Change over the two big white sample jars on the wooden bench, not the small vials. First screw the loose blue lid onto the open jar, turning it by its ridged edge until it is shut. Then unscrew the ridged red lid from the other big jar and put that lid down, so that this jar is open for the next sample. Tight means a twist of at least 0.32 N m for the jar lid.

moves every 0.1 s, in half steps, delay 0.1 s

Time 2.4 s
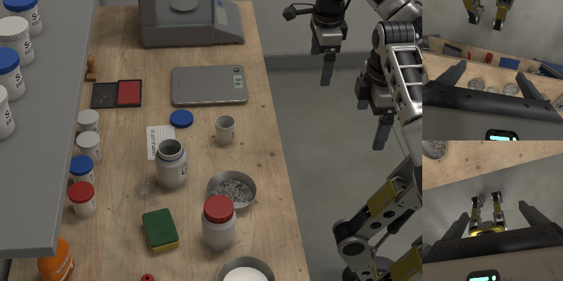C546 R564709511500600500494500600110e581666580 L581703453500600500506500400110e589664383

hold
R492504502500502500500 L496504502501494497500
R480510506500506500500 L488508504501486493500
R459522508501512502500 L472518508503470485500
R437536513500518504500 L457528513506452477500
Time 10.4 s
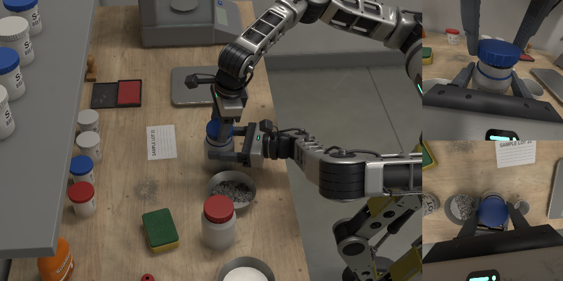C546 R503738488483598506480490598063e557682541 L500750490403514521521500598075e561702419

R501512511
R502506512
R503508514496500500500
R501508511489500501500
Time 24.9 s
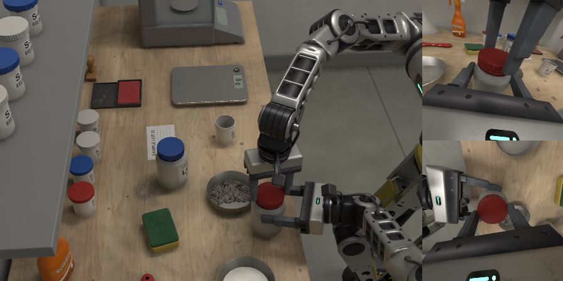C546 R531742441500600500404500474063e567680504 L529750441403515521521500598074e593711365

R501500502500416500500
R501500502500396500500
R501498502500388500500
R500498500500390500500
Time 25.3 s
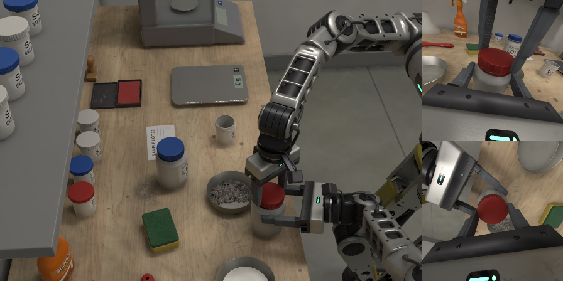C546 R531742441500600500435500424063e565682505 L529750441404515523523500597074e594711365

R500498500500394500500
R500500500500394500500
R500500500500394500500
R500498500500394500500
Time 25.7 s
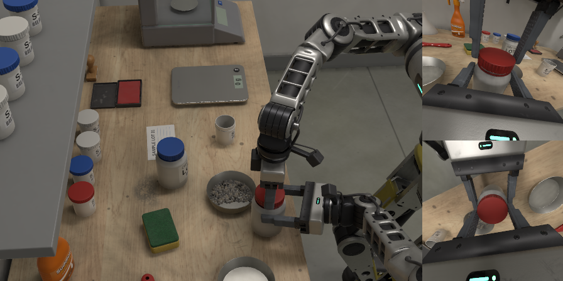C546 R531742441500600500509500400063e564684505 L529750442404515524524500597074e594711365

R500498500500394500500
R501498502500394500500
R501498502500394500500
R500498500500394500500
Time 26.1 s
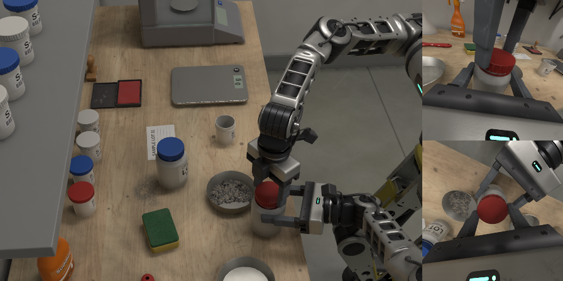C546 R531741441500600500577500436063e563686506 L529750442404515524524500597074e594711365

R500500500500394500500
R500498500500394500500
R501498502500394500500
R501498502500394500500
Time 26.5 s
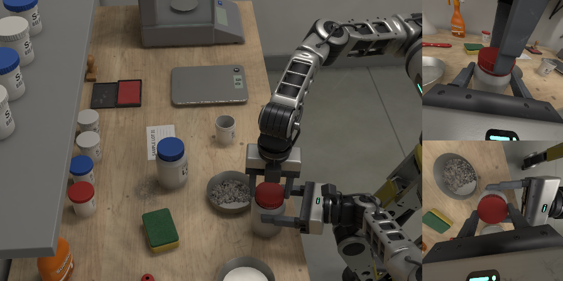C546 R531741441500600500600500510063e563687506 L529750442404515524524500597074e594711365

R500498500500394500500
R498498501500394500500
R498498501500396500500
R498498501500396500500
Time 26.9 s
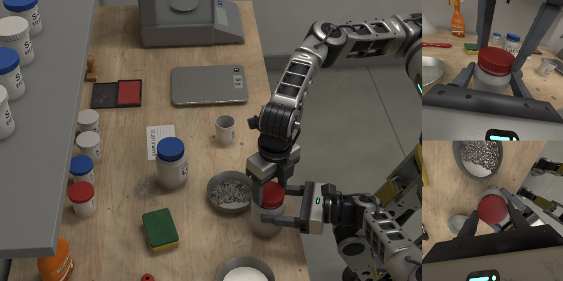C546 R531741441500600500564500577063e562689506 L529750442404516523524500597074e594711365

R500498500500394500500
R500498500500394500500
R500496500500396500500
R500488500500412500500
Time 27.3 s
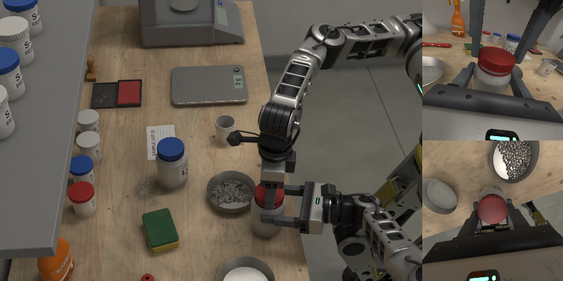C546 R531741441500600500491500600063e562690506 L529750441404516523524500597074e594710365

R500478500500434500500
R500472500500464500500
R500472500500486500500
R502482499
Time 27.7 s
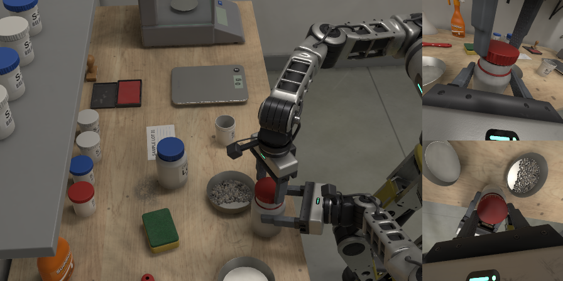C546 R531737441500600500453500588063e563689506 L529750441404515524524500597074e594711365

hold
hold
hold
R500500518500508500500
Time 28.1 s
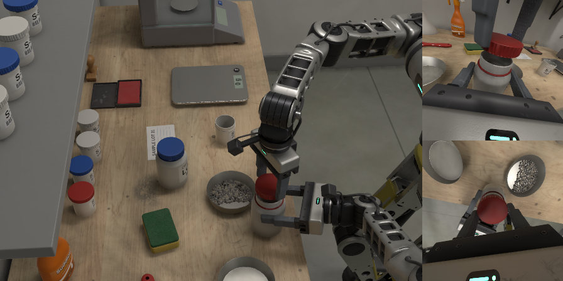C546 R531735441500600500452500588063e563688505 L529750441404515524524500597074e594711365

R502502538500516500500e483486550
R502506569500528500500
R505514592500536500500
R505532604500540500500 L493494499
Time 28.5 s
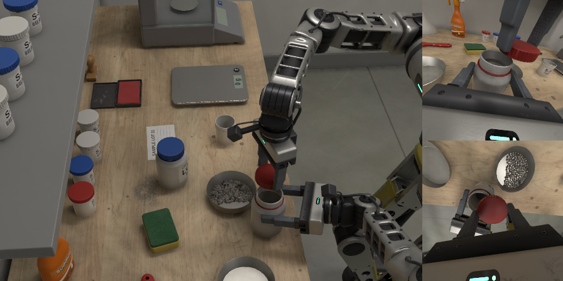C546 R532736454499600500469500595063e558685522 L529750441404515524524500597074e594711365

R506552605501540497500 L481486494
R506570597501534497500 L456482485
R506580585499530498500 L433484476e499476498
R504584563500524500500e497524547 L416490469e493478504
